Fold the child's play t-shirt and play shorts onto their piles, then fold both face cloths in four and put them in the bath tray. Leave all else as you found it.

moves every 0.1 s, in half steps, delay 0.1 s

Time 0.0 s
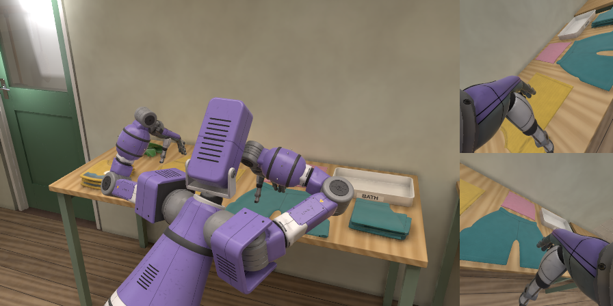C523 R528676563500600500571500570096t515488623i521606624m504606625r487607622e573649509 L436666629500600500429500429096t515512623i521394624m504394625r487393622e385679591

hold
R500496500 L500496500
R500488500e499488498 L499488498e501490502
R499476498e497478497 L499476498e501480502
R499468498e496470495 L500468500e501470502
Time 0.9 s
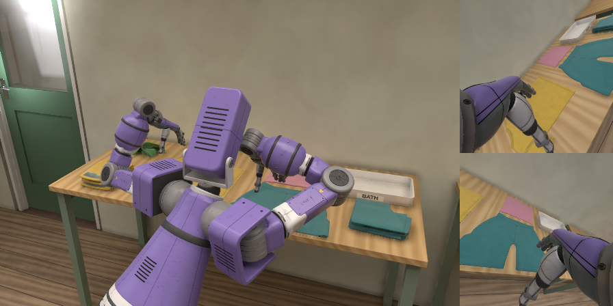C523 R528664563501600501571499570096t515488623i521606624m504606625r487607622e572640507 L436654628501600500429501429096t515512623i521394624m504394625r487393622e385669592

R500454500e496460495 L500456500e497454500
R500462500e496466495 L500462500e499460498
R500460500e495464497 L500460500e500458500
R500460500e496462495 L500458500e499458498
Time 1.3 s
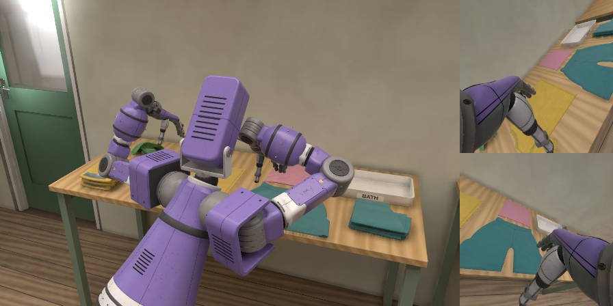C523 R528654563501600501571499570096t515488623i521606624m504606625r487607622e571631506 L436645628501600500429501429096t515512623i521394624m504394625r487393622e385660592

R500458500e496462495 L500458500e499458498
R500454500e495460497 L500456500e499456498
R500454500e495460497 L500454500e499454498
R500456500e495460497 L500456500e499454498
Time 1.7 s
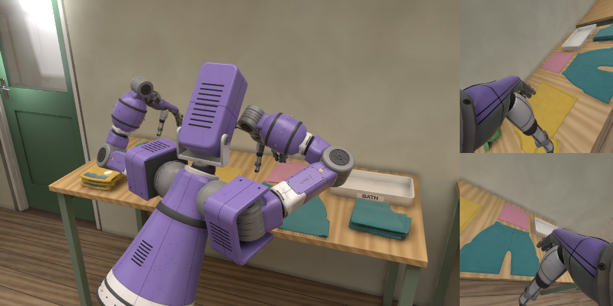C523 R528644563501600501571499570096t515488623i521606624m504606625r487607622e570622506 L436634628501600500429501429096t515512623i521394624m504394625r487393622e384650592

R500454500e493458495 L500454500e497452497
R500456500e495460494 L500454500e497454497
R500458500e495462494 L500456500e497456497
R500454500e493460495 L500454500e497454497
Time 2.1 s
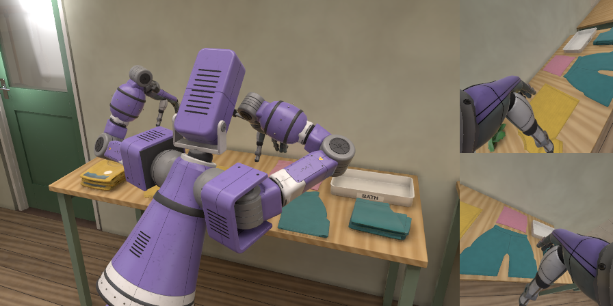C523 R528634563501600501571499570096t515488623i521606624m504606625r487607622e568613504 L436624628501600500429501429096t515512623i521394624m504394625r487393622e384639591

R500456500e493464495 L500458500e496456495
R500466500e493470492 L500468500e498464494
R501480502e495476491 L501478502e499474496
R501492502498500501500 L501490502498500501500e500484497
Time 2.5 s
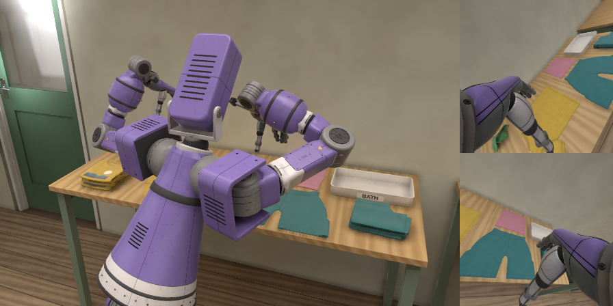C523 R528626563501600501571499570096t515488623i521606624m504606625r487607622e567606503 L436616628501600500429501429096t515512623i521394624m504394625r487393622e383630590

R501502502 Le504498502
L500500500
hold
L500496500
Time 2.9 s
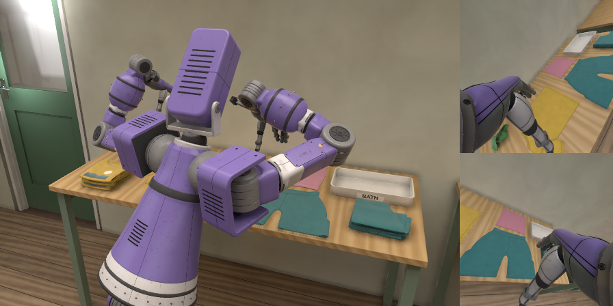C523 R528626563500600500571500570096t515488623i521606624m504606625r487607622e567604502 L436616629500600499429499429096t515512623i521394624m504394625r487393622e384628590

hold
hold
B502503502
B505507505
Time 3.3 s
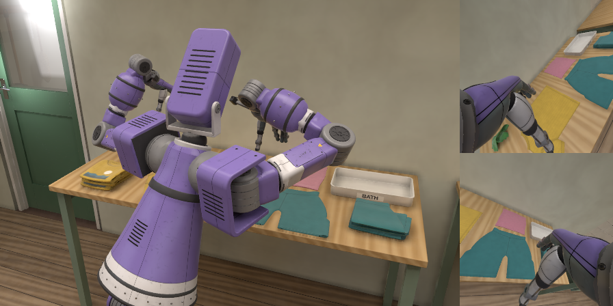C523 R528626563500600500571500570096t515488623i521606624m504606625r487607622e567604502 L436616629500600499429500429096t515512623i521394624m504394625r487393622e384628590

B507511507
B509514509
B512518511
B514521514
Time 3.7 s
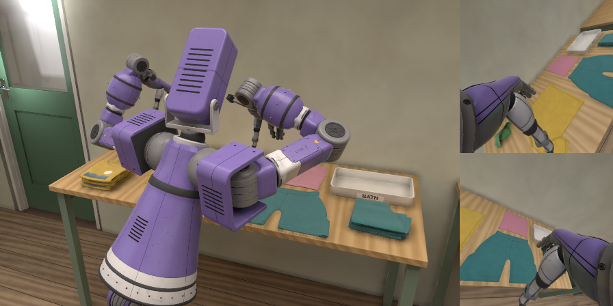C523 R525626571500600500569500572096t515488623i521606624m504606625r487607622e565604509 L431616634500600500431500428096t515512623i521394624m504394625r487393622e380628594

B516524516
B518527518
B519529519
B520531520
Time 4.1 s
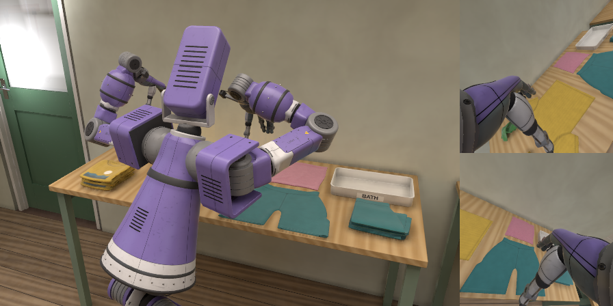C523 R518626587500600500566500575096t515488623i521606624m504606625r487607622e562604527 L421616646500600500435500424096t515512623i521394624m504394625r487393622e373628602

B522533521
B523536523
B524537524
B524538525
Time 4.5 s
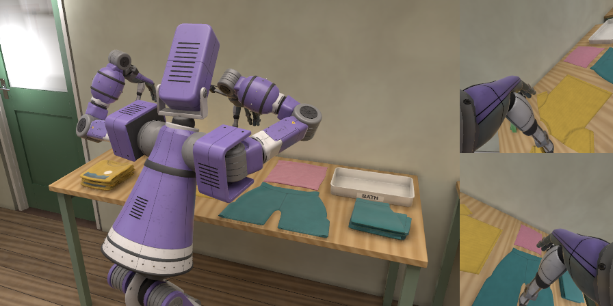C523 R507626609500600500560500580096t515488623i521606624m504606625r487607622e555604551 L406616661500600500440500420096t515512623i521394624m504394625r487393622e362628614

B525538525
B525538525
R500500500 B525539525
B525539525
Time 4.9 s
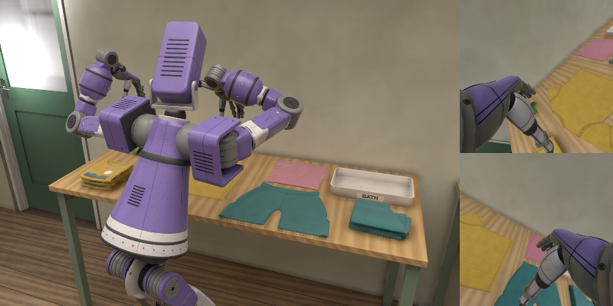C523 R493626632500600500554500584096t515488623i521606624m504606625r487607622e545604578 L389615676500600500446500416096t515512623i521394624m504394625r487393622e348628626

B524537524
B524536524
B522534522
B521533521
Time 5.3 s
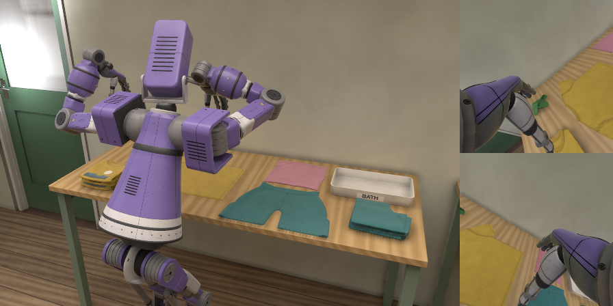C523 R477626654500600500548500588096t515488623i521606624m504606625r487607622e534604604 L370616690500600500453500412096t515512623i521394624m504394625r487393622e333628636

B519530520
B519528519
B517525516
B515523515
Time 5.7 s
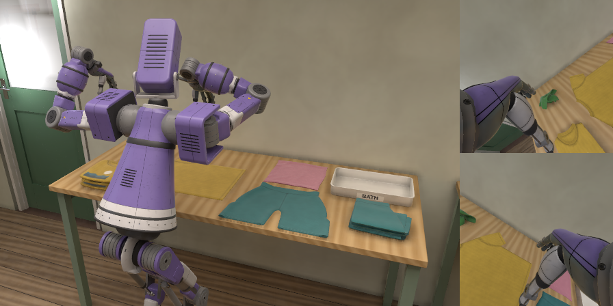C523 R464626670500600500542500591096t515488623i521606624m504606625r487607622e523604624 L355616699500600500458500409096t515512623i521394624m504394625r487393622e320628644

B512519513
B510515510
B508512508
B506509506
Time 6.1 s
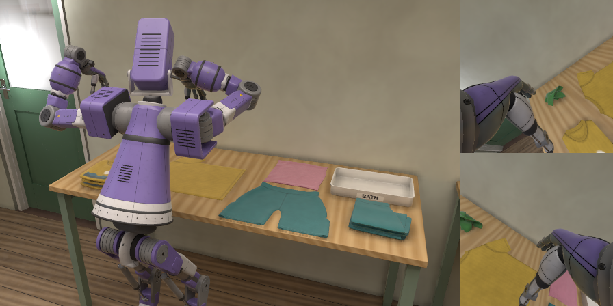C523 R455626680500600500539500592096t515488623i521606624m504606625r487607622e515604637 L345616705500600500461500408096t515512623i521394624m504394625r487393622e312628649

B504505503
hold
hold
hold
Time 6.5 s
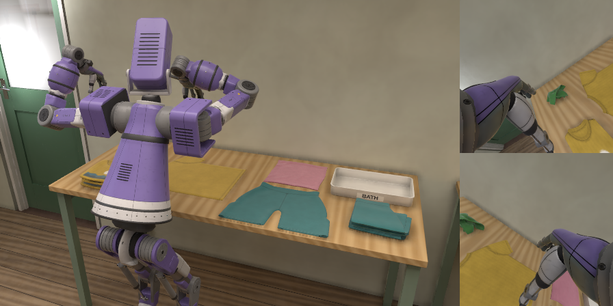C523 R453626682500600500538500592096t515488623i521606624m504606625r487607622e512604641 L343616706500600499462500407096t515512623i521394624m504394625r487393622e310628651

hold
hold
R508508503500494500500t500501500r500498500e515494487 L514510504500502500500t500499500r500502500
R521516506500490500500t500508502i500496501m500498500r500496500e530490474 L531520508500504500500t500492502i500504501m500503500r500505500e495498491
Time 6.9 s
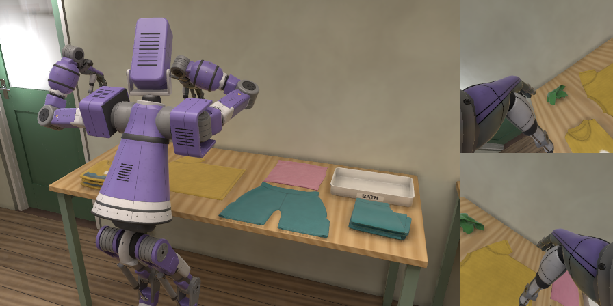C523 R453626682500600500537500593096t515488623i521606624m504606625r487607622e513604641 L343616706500600500462500407096t515512623i521394624m504394625r487393622e310628650

R526518506500488500500t500501501i500498501r500498500e536490469 L540524510500504500500t500498501i500502501m500502500r500502500
R528520508500486500500t500509502i500497501m500497500r500495500e539496466 L543526510500504500500t500495501i500505501m500505500r500505500
R529522509500484500500t500521502i500491502m500494500e538510467 L545530512500506500500i500504500m500505500
R532526509500482500500t500505500i500494500m500495500r500496500e534518468 L550534515500506500500t500495500i500506500m500505500r500505500
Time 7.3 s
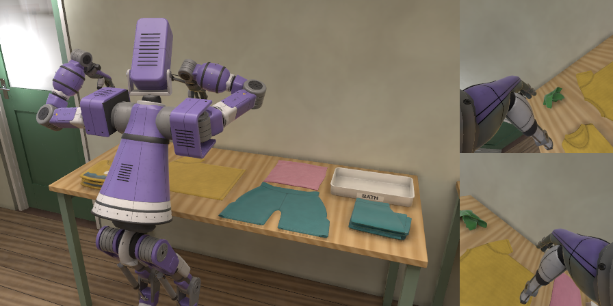C523 R459630684501600500528500596094t515494625i521602625m504604625r488602622e520602635 L352621709500600499459499409093t515507624i521399625m504398625r488398622e309627649

R533530508500480500500m500495500r500496500e535528467 L554536517502506499500t500496500i500504500m500505500r500504500
R535530510501480502500t500493498i500500499m500495500r500495500 L556538515502506499500t500493501i500504501m500502500r500506500
R535532510501480502500t500500499i500496500m500495500r500495500 L557540517500508500500t500478501i500512501m500507500r500505500
R536536511500478500500t500504500i500495500m500495500r500495500 L558544518500508500500t500497500i500504500m500504500
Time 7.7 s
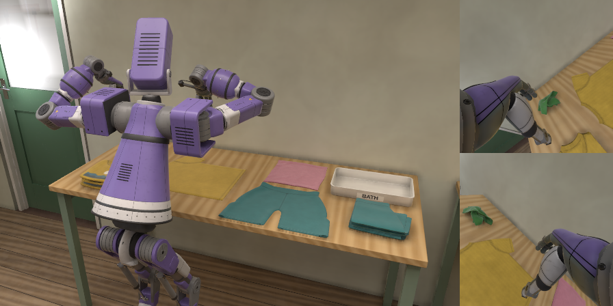C523 R466637686500600500513500599082t515499625i521596625m504597625r488596622e527608627 L364630712499600500455499411081t515500625i521405626m504403625r488405622e309625650

R537540513500476500500t500504500m500495500r500495500 L561546519502508499500t500501499m500505500r500505500
R539542514500476500500t500504500i500496500m500495500r500495500 L563548517500508497500t500504499i500500499m500505500r500505500
R539544511500476500500t500504500i500495500m500495500r500495500 L564552519500508497500t500500499m500505500r500505500
R536546511500476500500t500504500i500495500m500495500r500495500 L565554520502508499500t500497500i500504500m500505500r500505500e523392517
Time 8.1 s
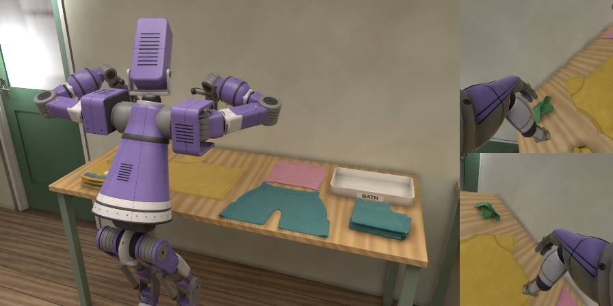C523 R475646689501600500495500600071t515504625i521590625m504590625r488590622e533615620 L378640716500600499449499414070t515495625i521410625m504410625r488411622e308613650

R536546514501474502500t500504500i500495500m500495500r500495500 L566554522502508499500t500497500i500505500m500505500r500505500e540408534
R534550515500472500500t500504500i500495500m500495500r500495500 L571556524502510499500t500496500i500505500m500505500r500505500e555422548
R534552515500474500500t500504500i500495500m500495500r500496500 L571556524502510499500i500505500m500505500r500505500
R534548515501474502500t500504500i500495500m500495500r500495500 L568556523503510497500t500497500i500505500m500505500r500505500
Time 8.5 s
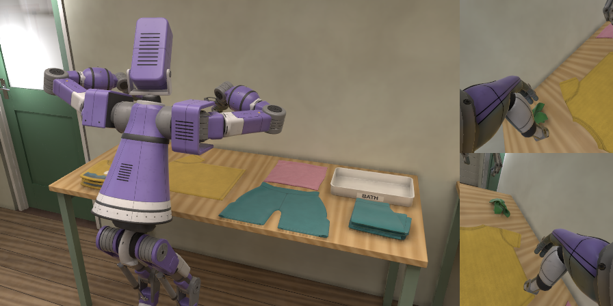C523 R482656691501600500474500597060t515508625i521584625m504584625r488584622e537621613 L392653721499600499443499418060t515491625i521416625m504416625r488416622e317591657

R533550514500472500500t500504500i500496500m500496500 L566562522500510497500t500496500i500505500m500505500
R533552514500472500500t500504500i500496500m500496500r500496500 L566562522500510497500t500496500i500504500m500504500r500503500
R531552515500474500500t500504500r500498500 L566558522502510499500t500496500m500503500
R531554515500474500500t500505500i500497500r500498500 L568558521502510499500t500496500i500502500m500502500r500502500
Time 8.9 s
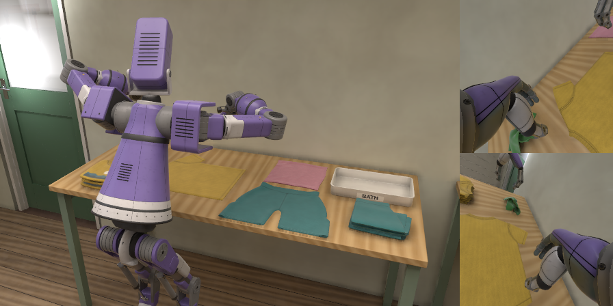C523 R490668695500600500455500589051t515513625i521578625m504579625r488579622e538627609 L407666726499600499437499422050t515487625i521421625m504421625r488421622e332585670

R529554515500474500500t501517498i500490499m500495499 L566556522502510499500t500490499i500506499m500503499
R529556515502474499500t500501500i500499500m500499500e494518508 L562556523502510499500t500499500i500501500m500501500
R526554515502474499500t500498500i500502500 L561556524502510499500t500501500
R523548514500476500500 L558554524502508499500t500503500e550550536
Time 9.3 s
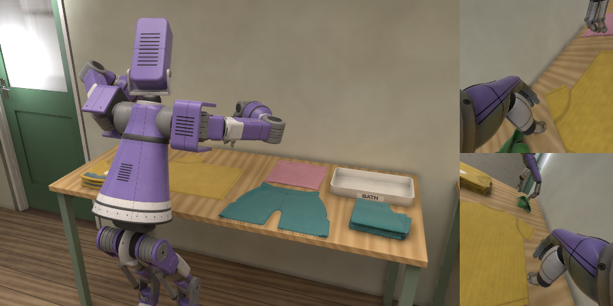C523 R496680698500600500438500579038t515522624i521573625m504576625r488578622e536632610 L421679730499600499431499427042t515481624i521425625m504424625r488422622e348588682

R520548511500476500500 L556554523502508499500e547554533
R516552510500476500500e491516508 L554556520502508499500e548556528
R516552510500480500500e480522520 L551552519503508500500e542556522
R518546511502480499500 L548548519502508499500
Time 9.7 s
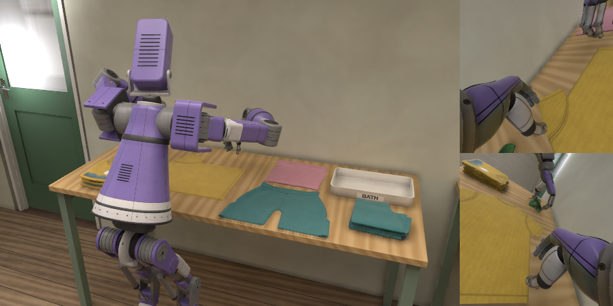C523 R500691701500600500425500566045t515517624i521577625m504577625r488578622e534636614 L433691734499600499427499432045t515483624i521423625m504423625r488423622e360599689

R515546511500480500500 L541544520502506499500e543546513
R515546508500482500500 L538544517502506499500e526562509
R513538510502484499500 L534538515502506499500e512570505
R511536509502486499500 L522528510502504499500e504558502
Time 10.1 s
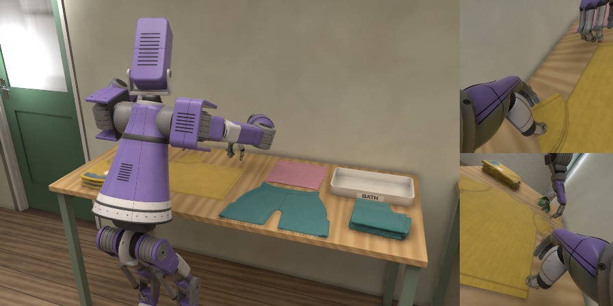C523 R504701703500600500416499555045t515517624i521577625m504577625r488578622e528641619 L442701738500600499423499436045t515483624i521423625m504423625r488423622e368610692

R507522505500492500500 L510514505502502499500e500530500
hold
hold
hold
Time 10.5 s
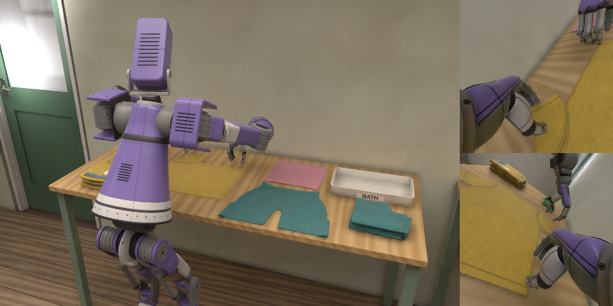C523 R505705704499600501414499550045t515517624i521577625m504577625r488578622e525643623 L444704739500600500422500437045t515483624i521423625m504423625r488423622e369618692

hold
hold
R501500502
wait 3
L489484496
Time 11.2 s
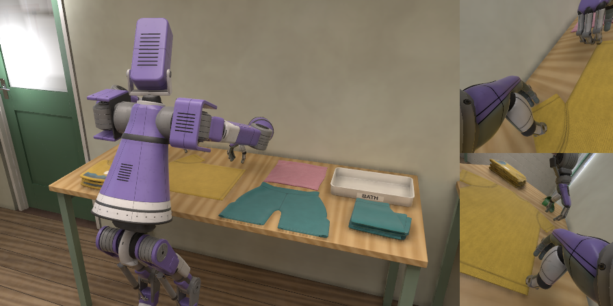C523 R505705704500600500414499551045t515517624i521577625m504577625r488578622e525643623 L444704739500600500422500437045t515483624i521423625m504423625r488423622e369618692

L478466493500502500500
L471454491
L468452488498502501500
L473456487
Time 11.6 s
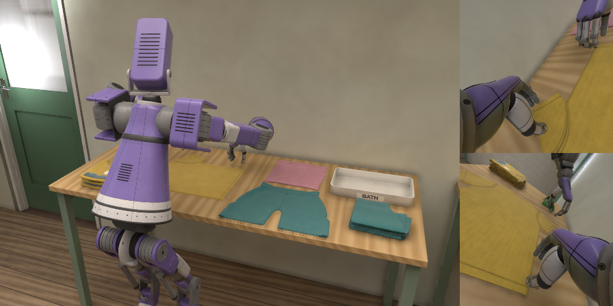C523 R505705704500600500414499551045t515517624i521577625m504577625r488578622e525643623 L440697738500600500422500438045t515483624i521423625m504423625r488423622e363614691

L478462490498502501500
L486478493
hold
L500502500500500500500
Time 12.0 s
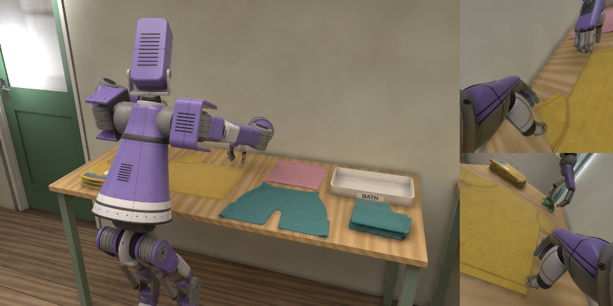C523 R505705704500600500414499551045t515517624i521577625m504577625r488578622e525643623 L435689736500600500421500439045t515483624i521423625m504423625r488423622e357609690

hold
hold
hold
L496498501
L488494505503500503500
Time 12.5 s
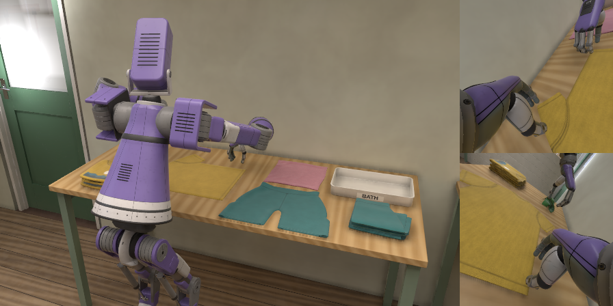C523 R505705704500600500414499551045t515517624i521577625m504577625r488578622e525643623 L435690736500600500421500439045t515483624i521423625m504423625r488423622e357609690

L477488510504502505500
L464480513505502509500
L449472517506500510500e481468490
L439466521508500512500e473458484
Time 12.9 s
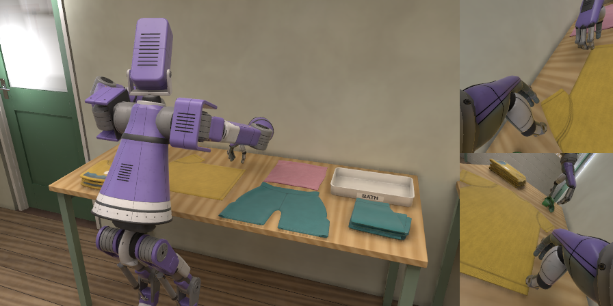C523 R505705704500600500414499551045t515517624i521577625m504577625r488578622e525643623 L430687738496600502421498439045t515483624i521423625m504423625r488423622e354607689

L426462521507500515500e467458481
Re500502500 L418460518506500516500e463458476
L408452516506498516500e458456470
L402452508506498516500e454458465
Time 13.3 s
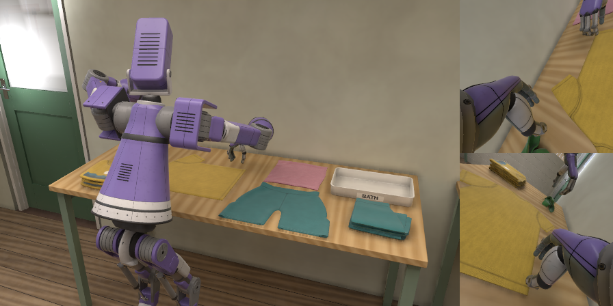C523 R505705704500600500414499551045t515517624i521577625m504577625r488578622e525643623 L414679742486599508421494439045t515483624i521423625m504423625r488423622e347597684

R500500500 L399454500503498516500e451458458
L398456492500498513500e450462454
L402460484498500510500e450468451
L408466476495500507500e448478449
